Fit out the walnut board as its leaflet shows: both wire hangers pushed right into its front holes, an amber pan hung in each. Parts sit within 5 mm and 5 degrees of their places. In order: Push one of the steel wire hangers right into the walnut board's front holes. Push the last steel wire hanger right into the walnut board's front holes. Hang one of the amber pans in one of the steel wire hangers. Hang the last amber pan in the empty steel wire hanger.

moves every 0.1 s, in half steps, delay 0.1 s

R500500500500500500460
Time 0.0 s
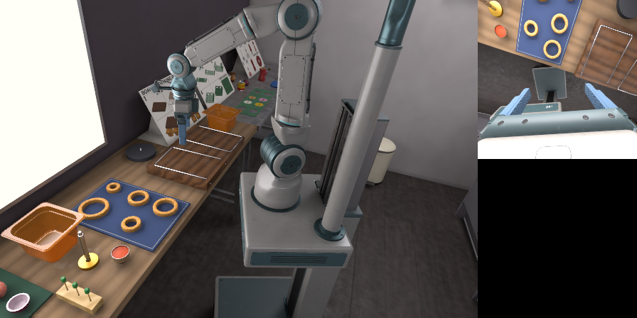C533 R465625476500600500498500600110e538526452

R497506507500496500460
R490514515500492500460
R480528533500482500460
R469544549500472500466
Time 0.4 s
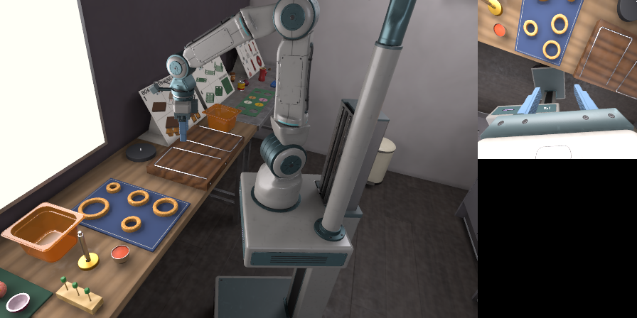C533 R464627478500600500494500600052e536526451

R460560566500464500500
R453570577500458500500
R450576584500452500500
R446580586501450502500
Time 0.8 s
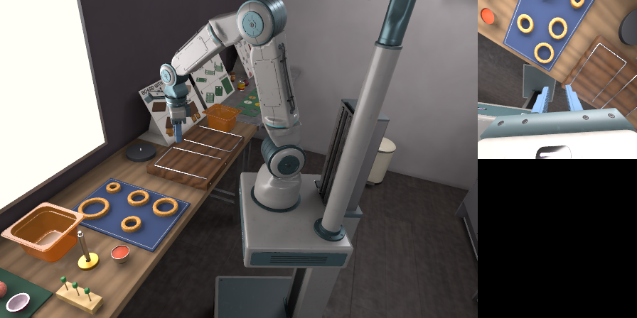C533 R455639492500600500468501595032e516529449

R446582586501450502500
R445582584501450502500
R445580584501450502500
R444578585501450502500
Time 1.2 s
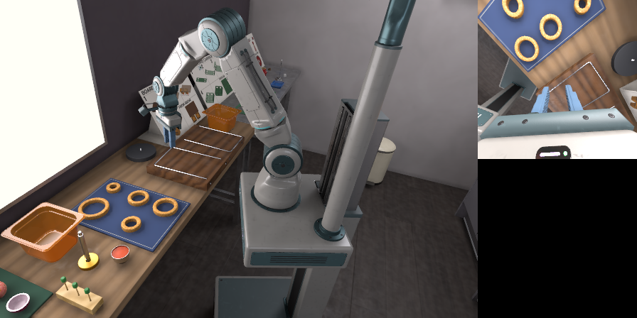C533 R446653507501600500441501581032e492540457

R442576586501450502500
R439576585501450502500
R445572580501454502500
R452562571501460502500
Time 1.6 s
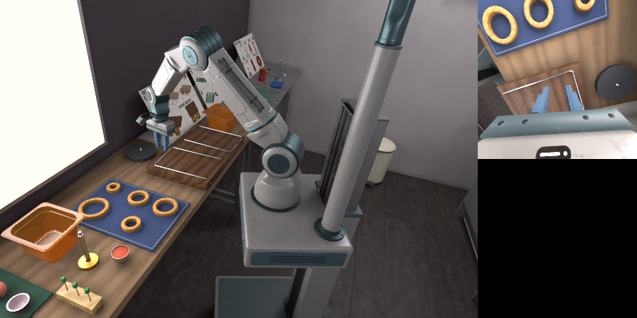C533 R432671526500600500414501552032e478555473

R463546555501468502500
R473530537501478502500
R485516521501486502500
R495506510
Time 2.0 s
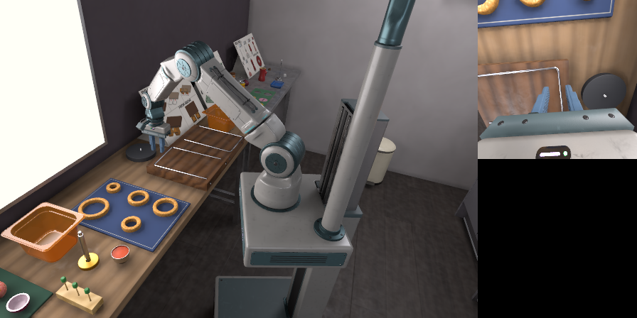C533 R426680536500600500406500534032e472567484

hold
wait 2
R498500501
hold
R500500500
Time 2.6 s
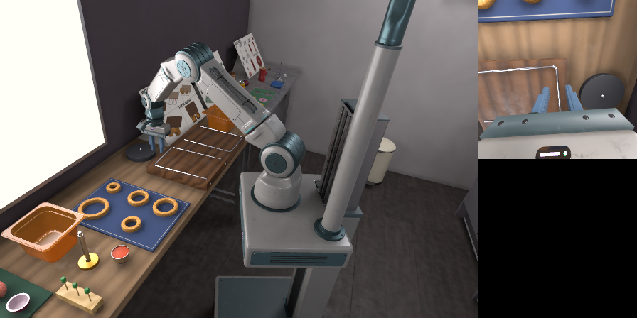C533 R425681537500600500405500532032e472568486

hold
hold
R500502500
R500510500
R500522500
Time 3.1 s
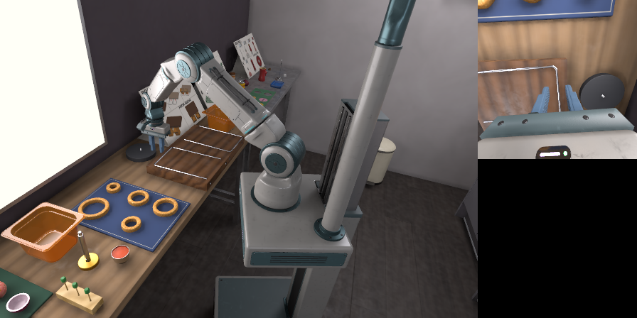C533 R425681537500600500405500532032e472568486

R500540500e485524507
R503552501e482532509
R503550501498502501500
R500540500
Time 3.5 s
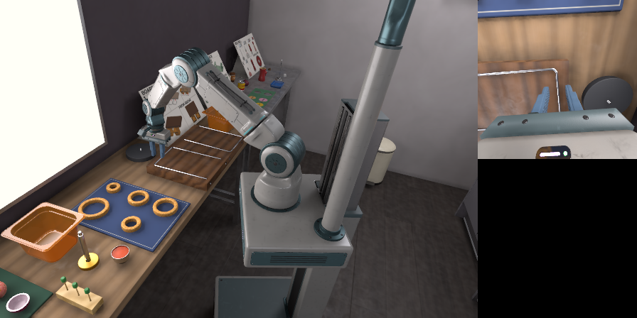C533 R425689537500600500405500532032e470572487

R500526500500500500500
R500516500
R501506502
R501502502
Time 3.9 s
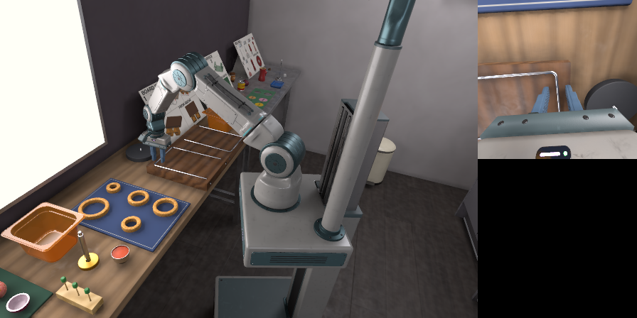C533 R425694537500600500405500532032e468576489

hold
hold
R501502502500500500468
hold
R500502500
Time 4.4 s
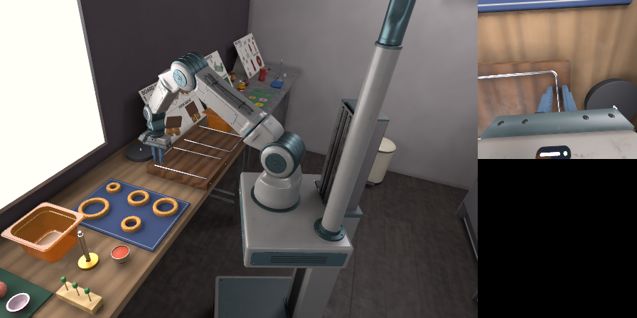C533 R425694538500600500405500533006e468576489

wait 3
R504502502500506500500
R510500505500514500500
R522500513500528500500
R533500520500540500500
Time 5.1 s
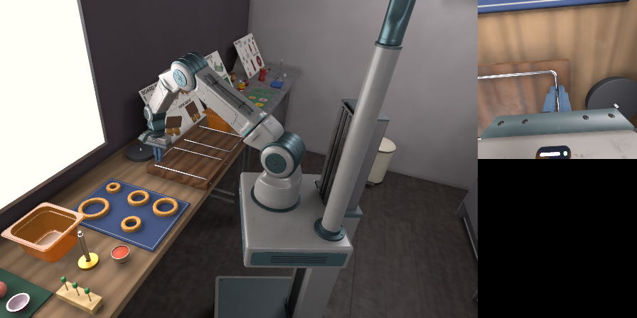C533 R426694538500600500407500536005e469576489

R544500527500550500500
R550500533500556500500
R551500539500562500500
R554500547500564500500e504504511
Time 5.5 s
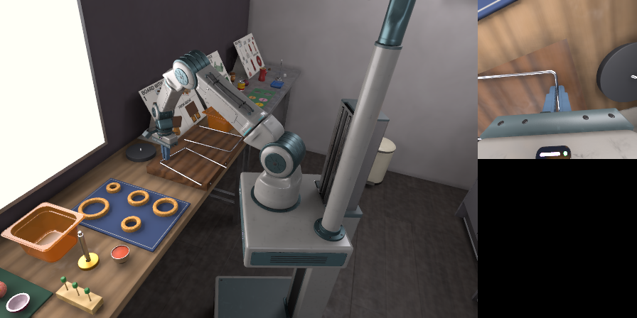C533 R434694543499600500424500564005e470575490

R556500550500568500500
R559500551500570500500
R564500545500572500500
R569500540499572498500
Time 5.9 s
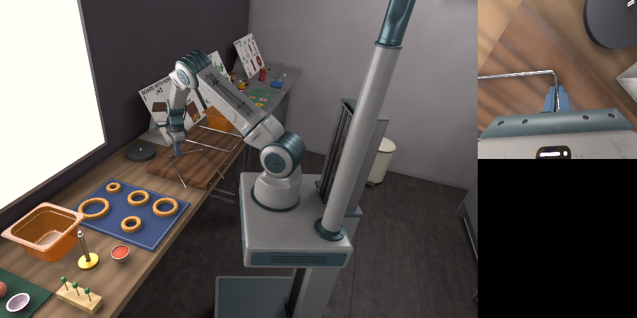C533 R445694553499600500462500592005e472576493

R571502532499572498500
R575500525500572500500
R581500514500572500500e509492504
R582498504500572500500
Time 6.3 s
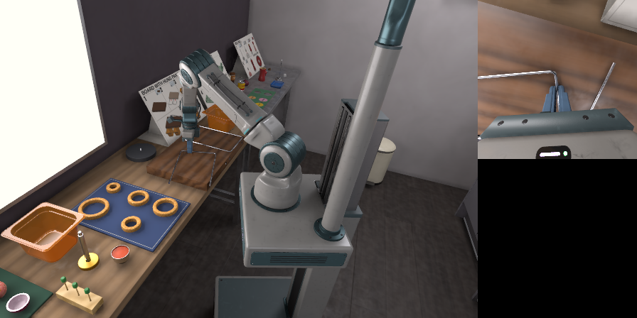C533 R460694559499600500512500599005e474576497

R578498490500572500500
R576500480500570500500
R574500472500570500500
R569500463499572498500
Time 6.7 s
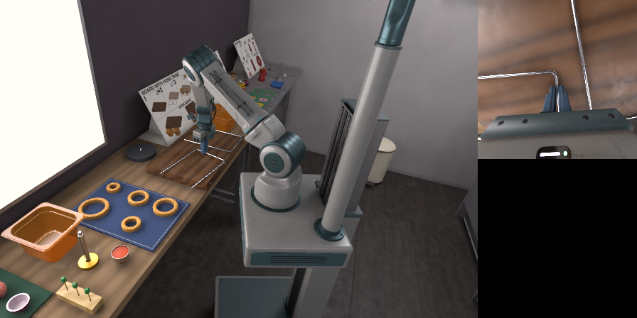C533 R476694558499600500559500580005e476573497

R564500455499572498500
R560500448500572500500e499482479
R555500444500570500500
R552500443499568498500
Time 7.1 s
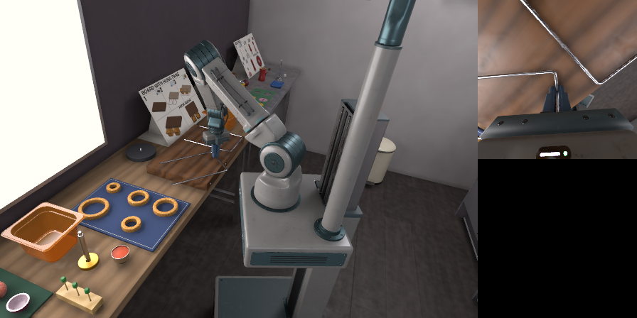C533 R489694549499600501591500541005e478568494

R552502443499564498500
R553502445498562501500
R552500448498556501500
R548500455499552498500
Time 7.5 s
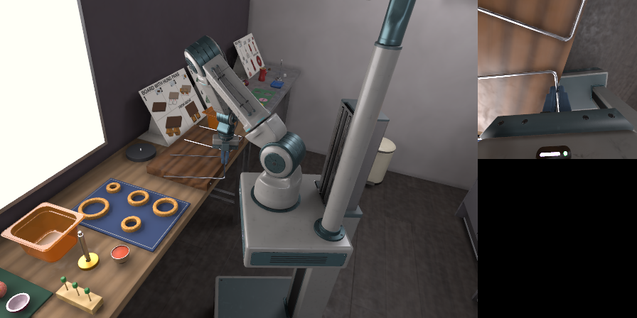C533 R500694538500600501600500495005e479564491

R535500465499540498500
R522500475500528500500
R513500487500516500500e499500498
R506500494
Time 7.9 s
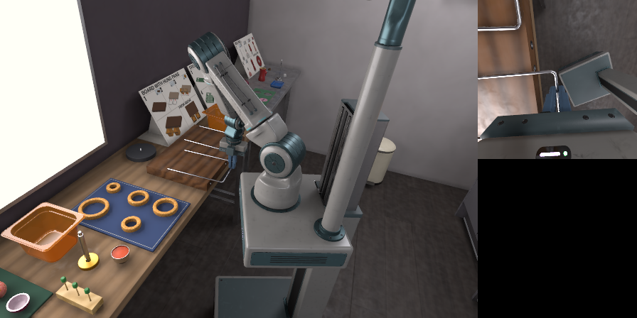C533 R507694531500600501595500468005e481562491

hold
R500500500
hold
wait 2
R500500500500500500527
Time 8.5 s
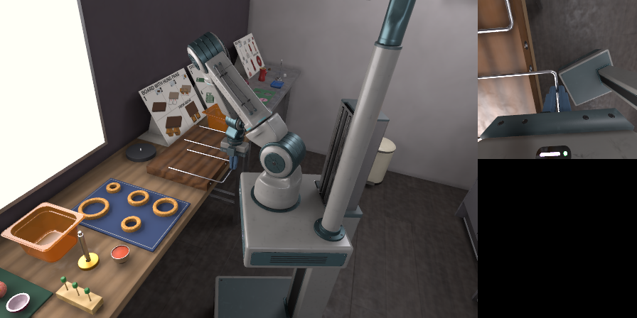C533 R508694530500600501593500464005e481562491

hold
hold
hold
hold
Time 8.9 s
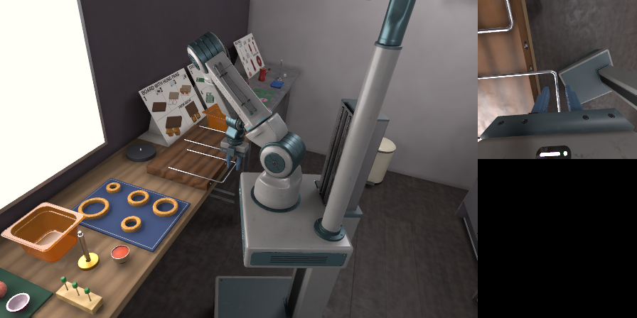C533 R508694530500600501593500464032e481562491

hold
R500490500
R500478500
R500468500
R500464500500500500523
R500468500
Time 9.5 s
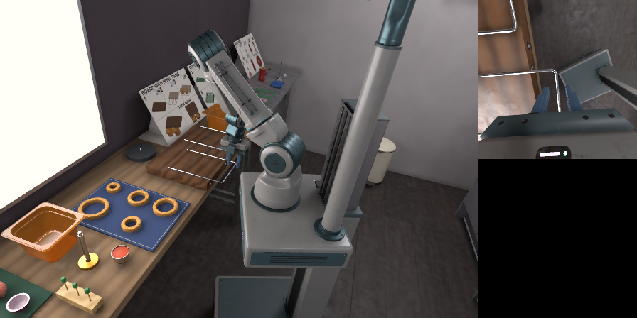C533 R508691530500600501593500464032e482560488

R502476499
R502488499
hold
hold
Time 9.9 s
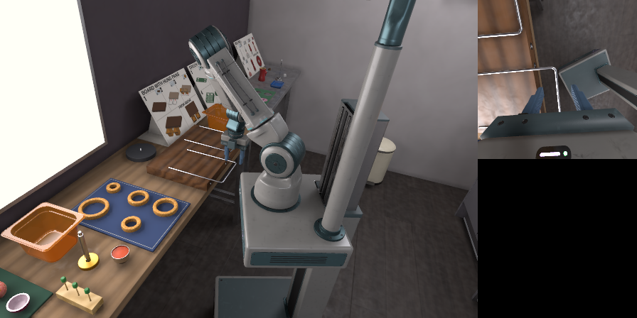C533 R508685530500600501593500464055e483556485

hold
B500500499
B500500492
B500500478
B500500461
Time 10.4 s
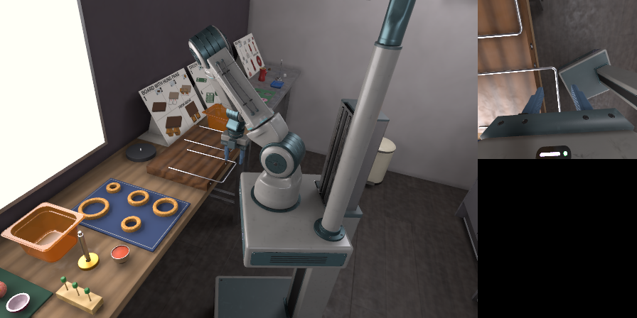C533 R508685530500600501593500463055e483556485

R503500501 B500500446
B500500435
R503500501500502500500 B500500427
B500500422
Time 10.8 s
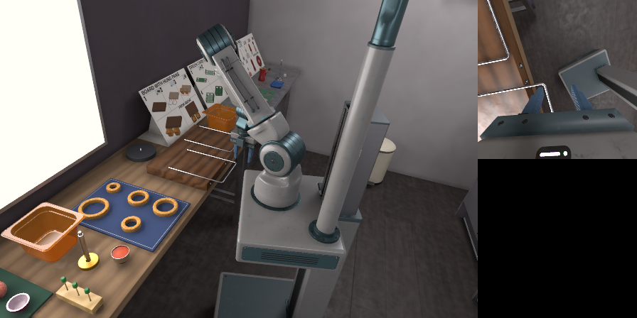C533 R520685536500600501587500451055e489556495

B500500422
B500500425
B500500433
B500500443
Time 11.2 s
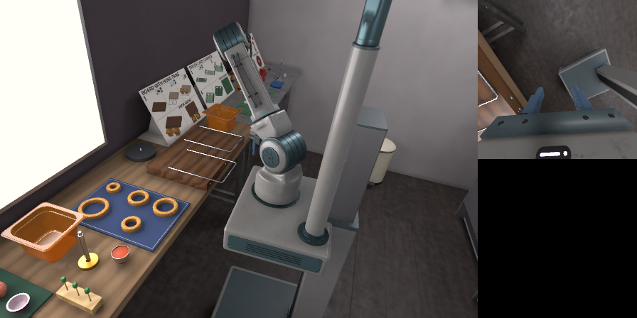C533 R540686542500600501574500433055e500556508

B500500458
B500500473
R497500499 B499500488
R496500500500498500500 B494500490
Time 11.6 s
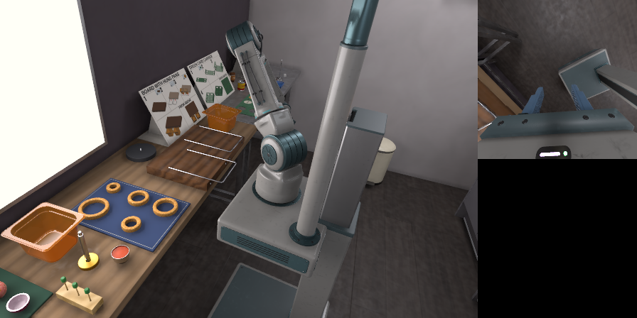C533 R552686543500600500565500424055e509556515

B484500479
R504498500500500500500 B473501461
B463502445
B455503434
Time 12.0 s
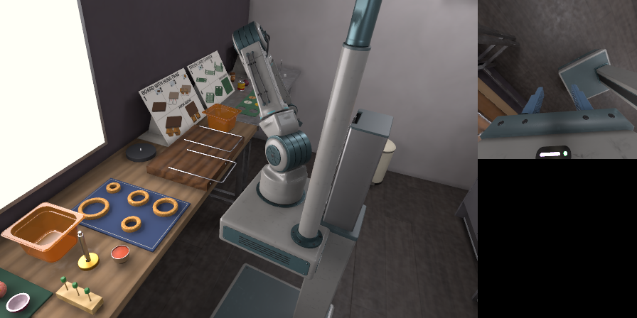C533 R562686541501600500561500421055e517556515

B449503428
R502500499 B446504424
B446504423
B448504424
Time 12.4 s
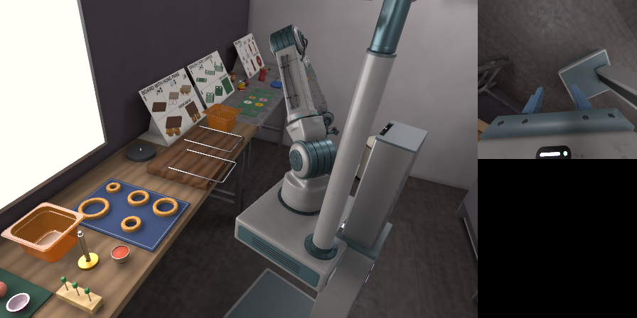C533 R593685530501600500547500412055e548556511

B452503433
B459502443
B468502455
R497500502 B478501469
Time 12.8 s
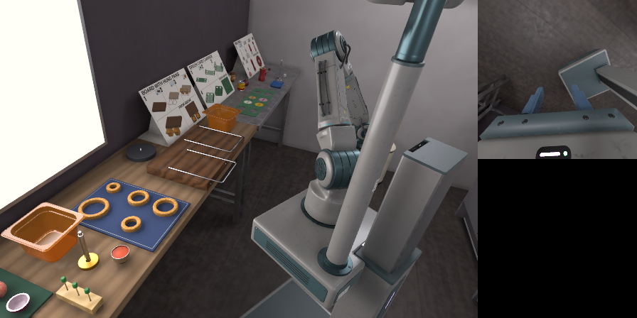C533 R629685507500600500526500403055e578556501

R497500502 B489501485
R497500502
R497500502
hold
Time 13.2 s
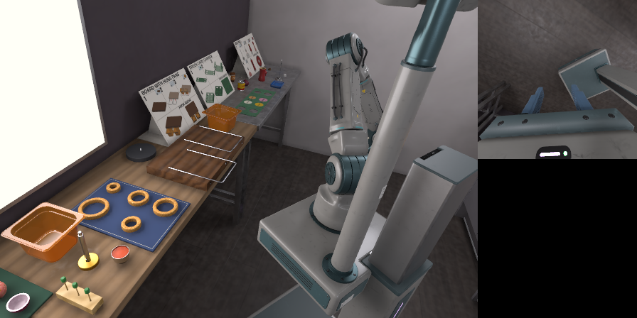C533 R638685500500600500520500402055e586556497

hold
R484500505501496502500 B500500500
R464502510503492505500
R438504516503486510500
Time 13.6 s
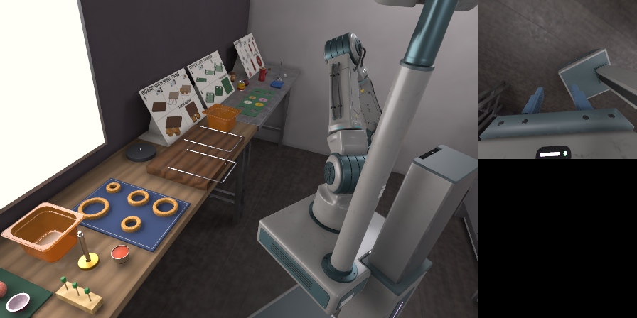C533 R636685501500600500521500402055e585556497

R415504521505480513500
R391504528508474516500
R375502533511472519500
R366504534511470519500e472484480
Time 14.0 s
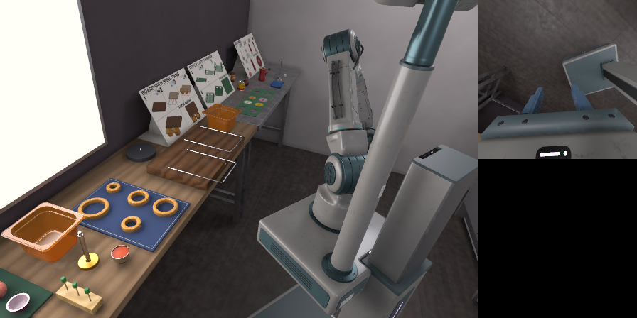C533 R620686505492600503534506406055e581553494

R363504533513470518500e469488484
R362502531516470519500e468490486
R365498532516470519500
R366500534516470519500
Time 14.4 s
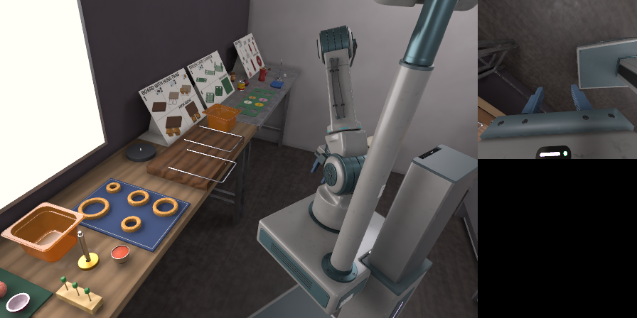C533 R596687511480598508549517414055e575550490

R366500536517472517500
R367502535520472518500
R366504534520472518500
R366504534521472515500
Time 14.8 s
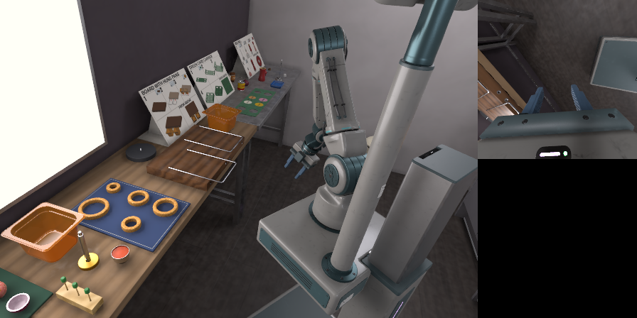C533 R569687517466593514562533429055e569550489

R366502534521474515500
R369500534524474516500
R372502535524474516500
R381502532523476514500
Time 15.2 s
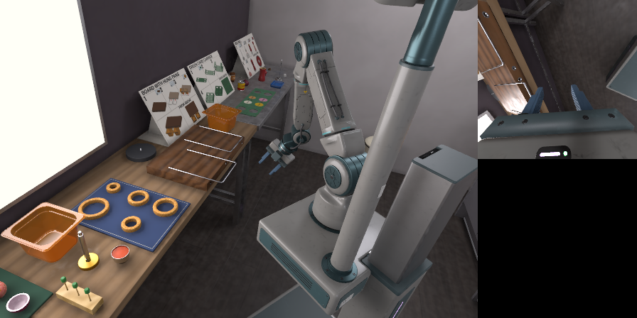C533 R539688524451585519570551450055e559554490

R397502527521480511500
R424502520517486509500
R448502515510492505500
R472502508507496503500
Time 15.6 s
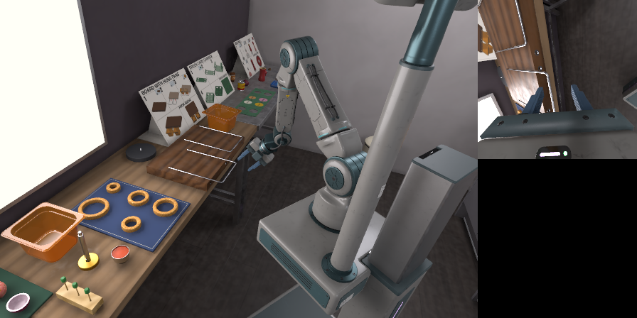C533 R519688529443579522572562467055e550559490

R489500504
R497498502
hold
R500500500
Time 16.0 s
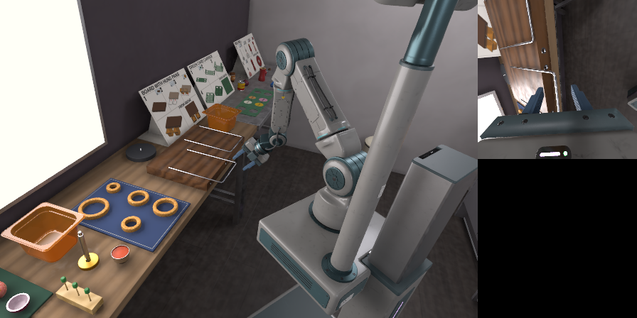C533 R514689531440577524571564471055e548560490

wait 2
R496504505504500511479
R491510512508498525500
R489520521516498542500
R487522529521498555500
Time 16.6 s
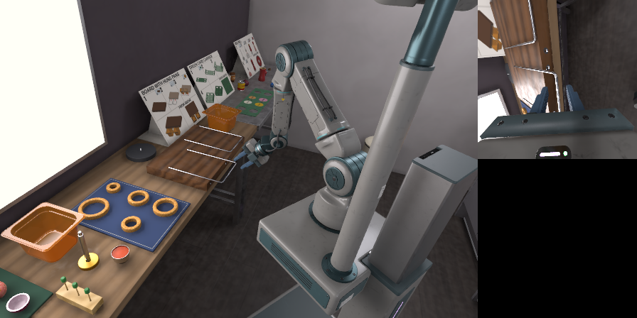C533 R513690531434571525566570474034e548564493

R483520529525500562500
R480512528525500564500
R474506523523500561500
R472504519521500555500
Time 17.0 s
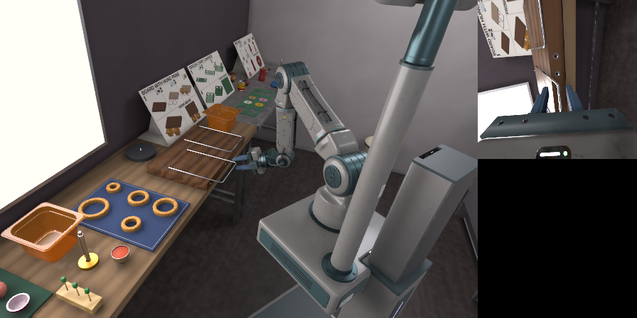C533 R509694537413536533533593487034e553586509

R468502517516500542500
R469500514511500526500
R472496512507500515500
R481498507503500510500
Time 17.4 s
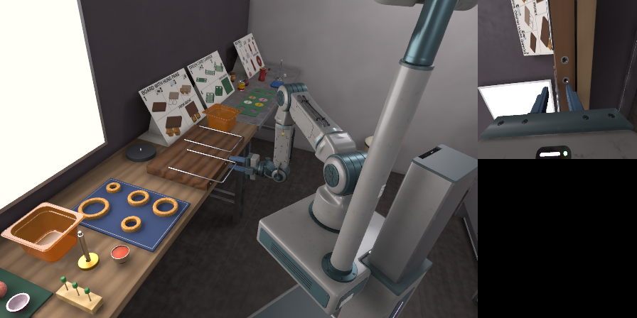C533 R503694541407504535504600498034e557604516

R488498503
R496500500
hold
hold
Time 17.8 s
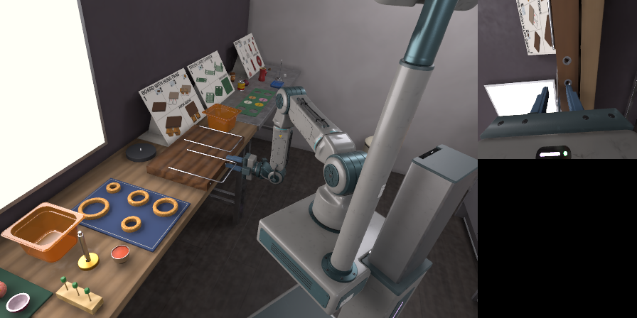C533 R500694542406500535500600499034e556606517

R500500500500500500466
hold
hold
hold
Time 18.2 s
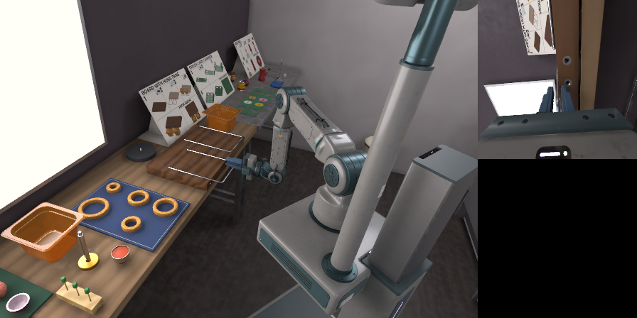C533 R500694542406500535500600499005e556606517

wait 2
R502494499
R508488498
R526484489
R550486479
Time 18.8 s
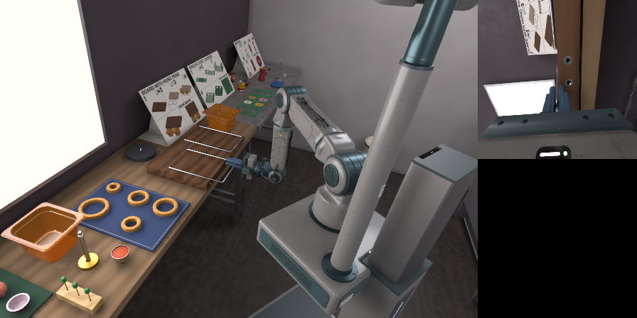C533 R501693541406500535500600500005e556605516

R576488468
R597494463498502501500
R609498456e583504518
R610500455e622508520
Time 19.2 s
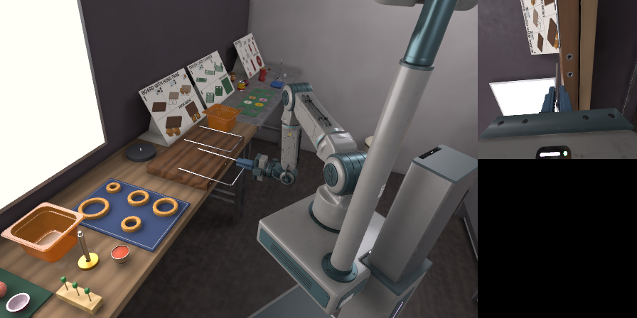C533 R515691536407500536500600499009e563603518

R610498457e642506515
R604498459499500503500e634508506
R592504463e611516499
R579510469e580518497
